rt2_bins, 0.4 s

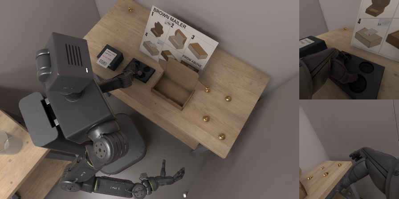R 253 -382 139, 80 48 -36, 58 -79 21, 81, tips 13 -10 103, 18 89 104, 3 90 105, -11 90 102, -24 88 86. L 382 203 27, 57 -8 -82, -15 -99 0, 26, tips 14 -15 104, 13 -69 105, 5 -38 54, -8 -36 48, -19 -35 44. Base. Camera 151 -349 1200, 15 28 -95, 87 -50 -1

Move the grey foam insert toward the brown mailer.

0 128 128 128 128 128 128 0 128 128 128 128 128 128 128 128 128 128 128 128 128 128 128 128 128 128 128 128 128 124 127 137 128 128 121 128 128 129 132 128 130 131 128 129 130 128 128 128
